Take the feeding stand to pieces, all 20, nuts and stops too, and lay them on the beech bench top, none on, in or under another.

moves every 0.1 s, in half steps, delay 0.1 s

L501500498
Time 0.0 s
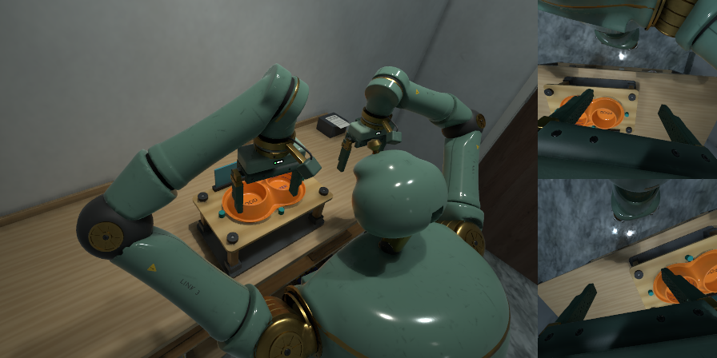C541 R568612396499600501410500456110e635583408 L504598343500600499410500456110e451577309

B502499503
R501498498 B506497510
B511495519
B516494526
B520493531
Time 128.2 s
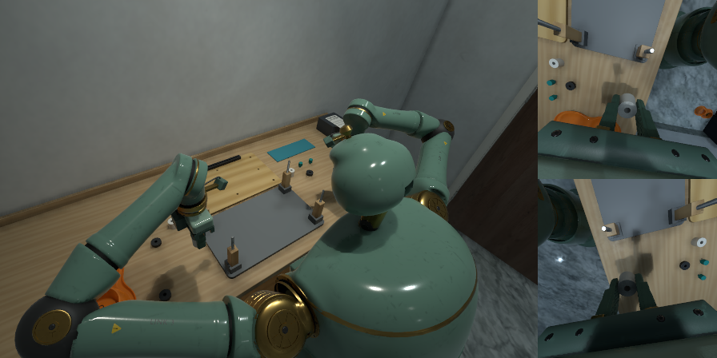C541 R573646429500600500442500581027e646608432 L461646347502600501559500419027e435606279

R530586535 L459586482
R514600517 L480602495
R506604506 L496604499e497530494
R501604501 L501604499
R500600497e504524501 L501598499
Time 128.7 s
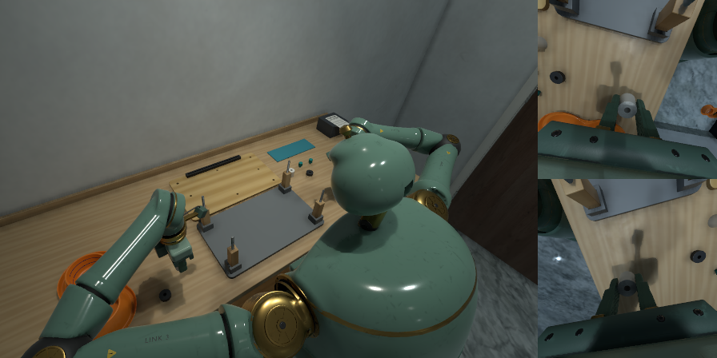C541 R579670436502600500442501581027e651619431 L453671344501600500559500419027e434616275

R500582497 L501580499
R500558500 L501558499
R501540499 L501540499
R501530499 L501528499
R501516499 L500516497
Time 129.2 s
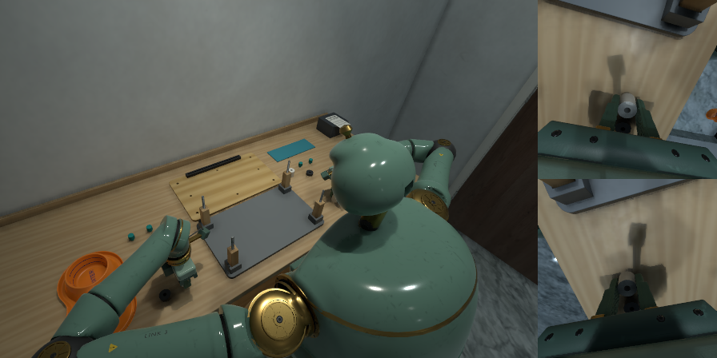C541 R579688436501600500442500582026e650623432 L453688344501600500559500419027e433621276

R501504499501500501518 L501506499500502500517
hold
L500498500
hold
hold
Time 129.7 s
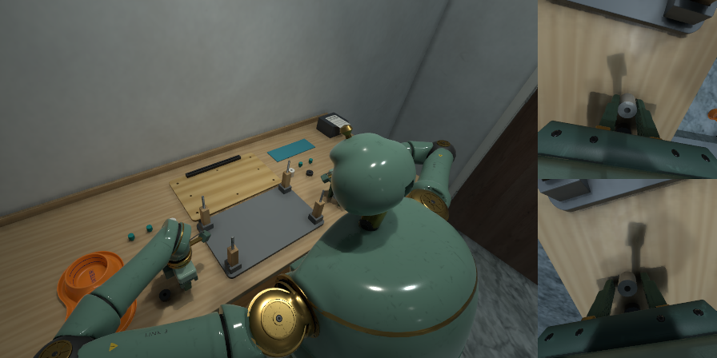C541 R579690436501600501442499582044e651623431 L453690344501600500558500418027e433621276

hold
hold
hold
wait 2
R500474500499500501500 L501474499
R499448499496500504500 L503448500504498496500
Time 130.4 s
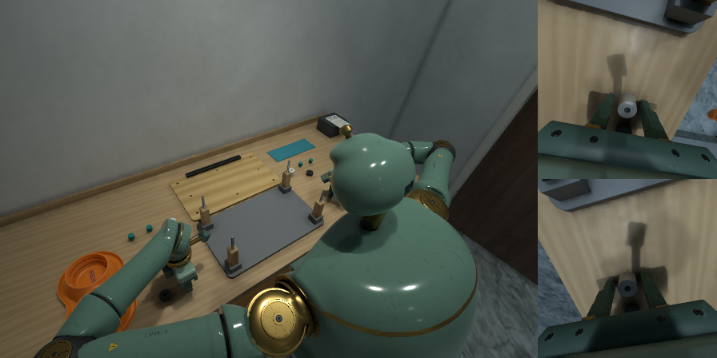C541 R579689436501600501442500582044e651622431 L453689344501600500558500418044e433621276

R494430494485500521500 L507430504517500477500
R489424489471500538500 L514426508528500460500
R481430479464500548500 L526432511535500453500
R473446468464500551500 L541446515536500449504
R463466452464500551500 L555464521538500447500
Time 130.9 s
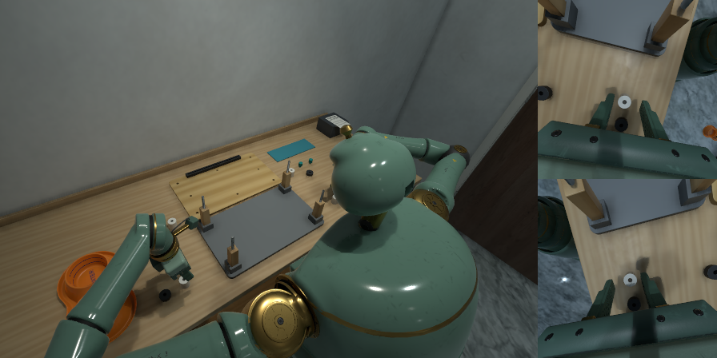C541 R576671432472594480442500581044e662623422 L457671346529593522558501419044e438623262

R456480442464500551504 L568480522536500449500
R453490434462500550500 L577490522536500449500
R451494433464500548497 L578496523536500452500
R461496445471500541500 L564498521531498460500
R474498461479500530500 L545498514521498470503
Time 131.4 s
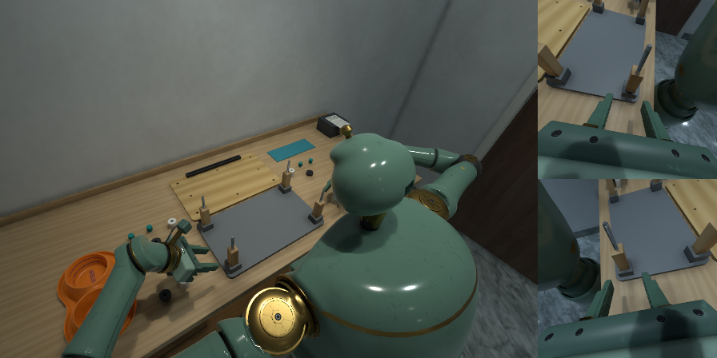C541 R563666417436562454441500581045e667627417 L476667352565560547558501418048e442627255

R487498479487502516500 L524498507
R496500493 L507500501503500494495
hold
hold
hold
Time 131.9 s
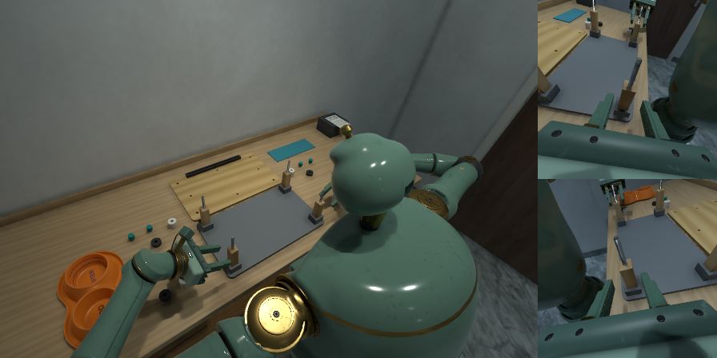C541 R561666413430551450442500581045e667627417 L481667354571550551558500419046e442627255

hold
R487510490 L516510510
R474518480 L528518520
R469522478 L531522522
R473518479 L527518518
R484510487 L516510510
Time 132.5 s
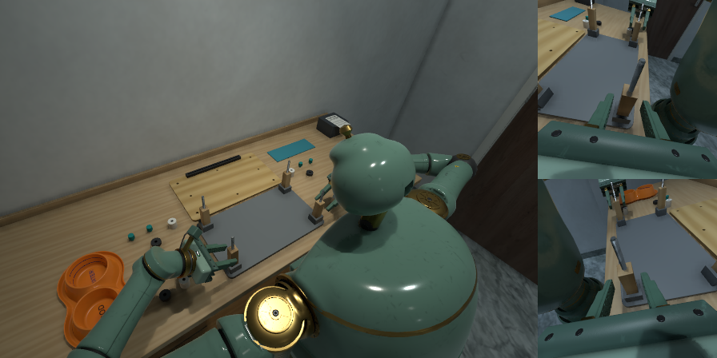C541 R555670409430551450442501581045e663627421 L486671358571550550558500419046e439627261

L506502503
hold
R500500500500500500460 L501498499501500501460
R500500500500500500460 L500498500501500501460
R501498499500500500460 L500500500500500500472
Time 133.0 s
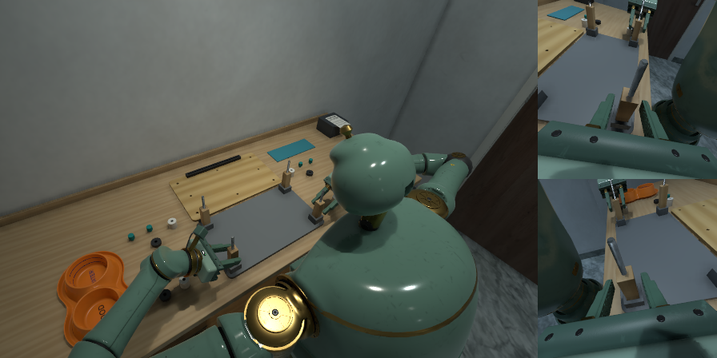C541 R554671408430551450442501581025e662628422 L487672359570550551558500419023e439627261

R501498499
hold
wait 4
R501478499 L501478499
R500456500 L499456499
R503442503504500496500 L494444500497500506500
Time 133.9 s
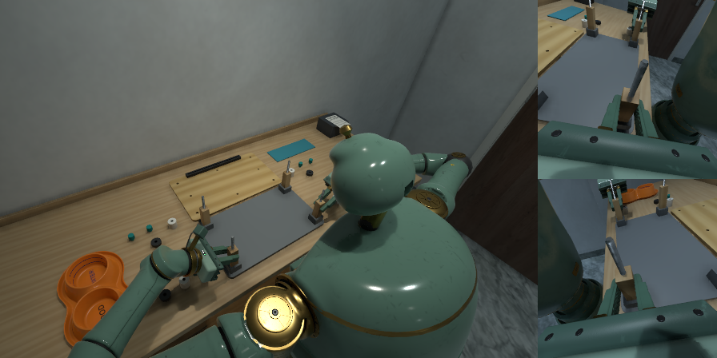C541 R554668408430551450442501581023e663627421 L487669359570550551558500419023e439627261

R506444511508498489500 L486446500492500511500
R512472528520498474500 L469470497480500526500
R517502545529500462500e473474527 L453500496472500540500e485472533
R520518556535500453500e462466533 L442518496465500547500e479462547
R525522561538500447500 L435524495462500553500e479460558
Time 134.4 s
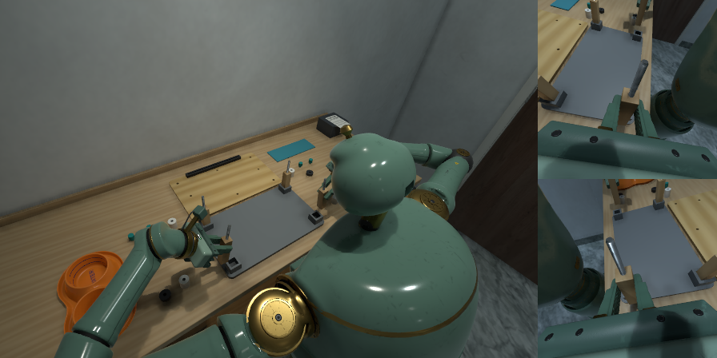C541 R558661417448577462441500581023e658621426 L478662358553576538558500419023e437621266

R526526562539502446500 L432526495461500554500e479458564
R527524563541502447500 L433524494461500554500e485456569
R529522562541500447500 L435522492461500554500e489452574
R527520563539498446500 L433520491462500553500e497448578
R526520562539500446500 L432518492462500553500e502444581
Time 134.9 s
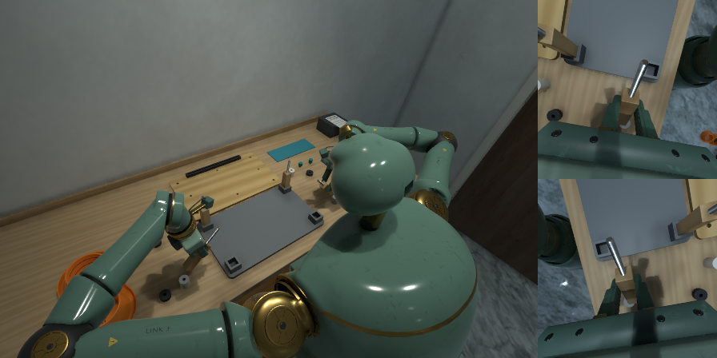C541 R564667432488599492442500581023e642611435 L461668356514599510558500419023e433609284

R527518561538500447500 L433518494461500554500
R529520556538498450500 L438520492464500551500
R526526553535498453500 L442524493465502547500
R520546542529500462500 L453544493471502538500
R514564531521500473500 L466564495480500528500
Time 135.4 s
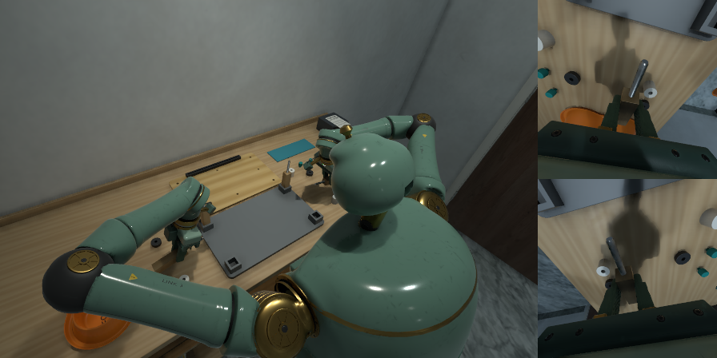C541 R571674448533592524442500581023e621602440 L444674355469592477559500419023e436599307

R509564517510498484500 L482566496490500516500
R504552504503498494500 L494554497
R503538497 L500540497499502501500
R501530499 L503528497
R501516499 L501514499
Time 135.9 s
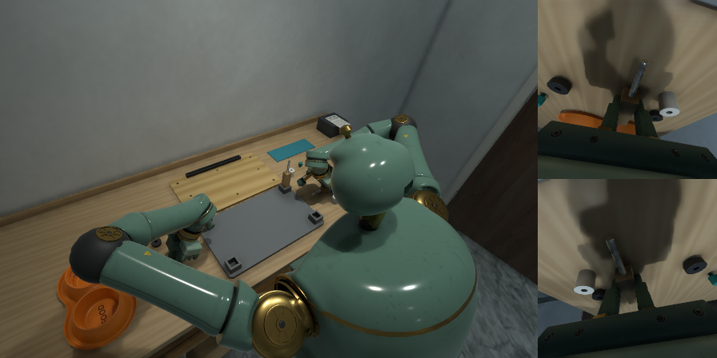C541 R573688451541586530442500581023e615608442 L440689354460587471559500419023e436605315

R501504499500500500517 L501504499501500499517
L501500499
R500500500
hold
hold
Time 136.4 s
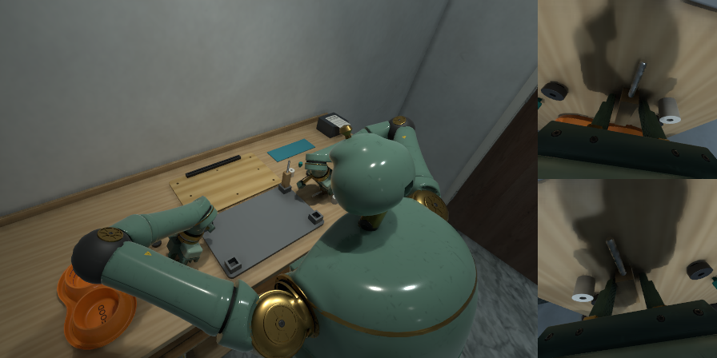C541 R573690451541586530442500581040e615609442 L440690354460587471558500419040e435606314

hold
R500474500500500503500 L500474500501500499500
R499448499496500507500 L501448501504500493500
R496440493483500523500 L509440503517500477500
R493444490469500540500 L511444506529500459500
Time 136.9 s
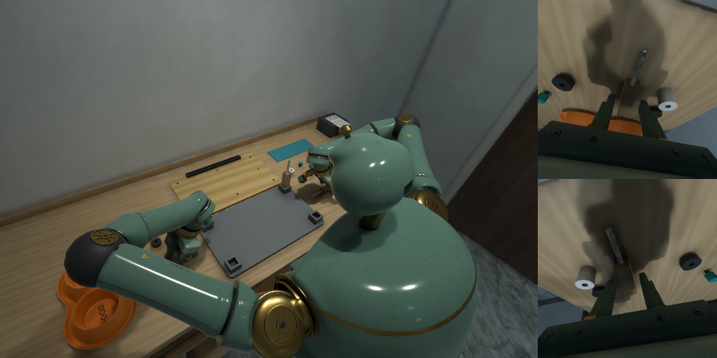C541 R572681451534591525442500581040e622606441 L441682355467592477558500419040e435602307

R486448489462500550500 L511448511535500450500
R479452490464500551504 L514452517538500450500
R467462493464500551500 L516460530539500449500
R455470495461500551500 L517470539538500447505
R441480498461500551500 L520480554536500449500
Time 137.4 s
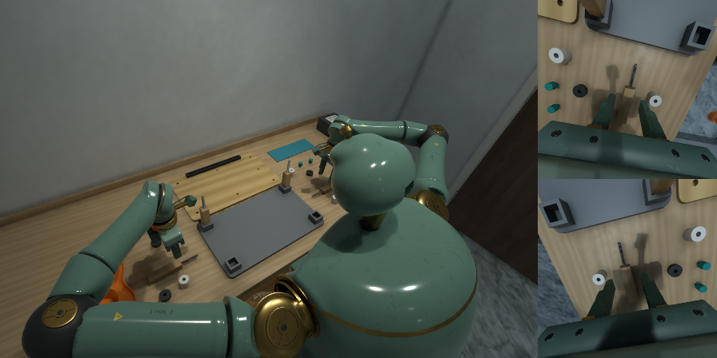C541 R564669448488599491441500581044e642613435 L445670361514598510558500419045e433611285

R431488499462500553500e503528503 L523488565538500447500
R422494499462502553500e493528507 L523496573538500447500
R419496499461502554500e483532511 L522498575538498447500
R421496501462500553504e473542516 L523496576539498449500
R424496504465500550500e466546517 L522496572538498450500
